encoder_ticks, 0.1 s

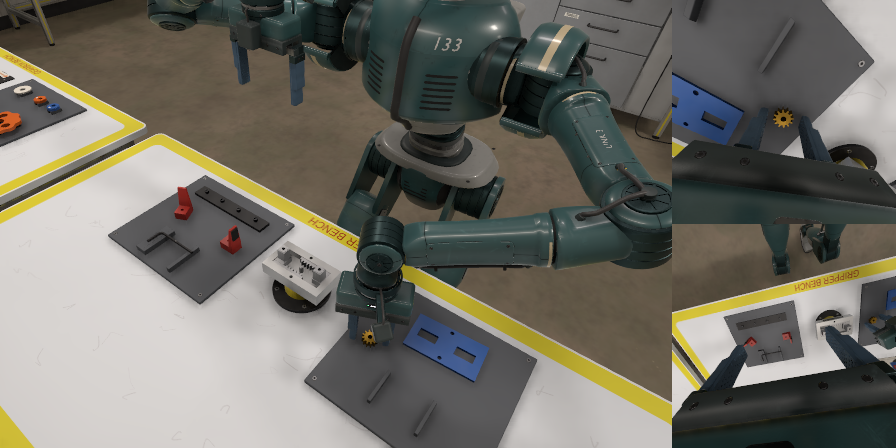R joints 100 43 -61 122 -62 115 -93, 313 -162 1109, 0 0 -100, 0 100 0, 110. L joints 87 39 -103 101 -96 76 -92, 450 157 829, 0 0 -100, 41 -91 0, 44. Torso joints 356. Base. Camera 825 345 1459, -60 -42 -68, -59 80 3
3186,2540,1354,3440,1337,3358,993,110,3035,2490,877,3202,961,2912,996,44,356,0,0,2048

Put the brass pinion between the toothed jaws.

3186,2540,1354,3440,1337,3358,993,110,3031,2487,876,3200,957,2909,998,44,356,0,0,2048
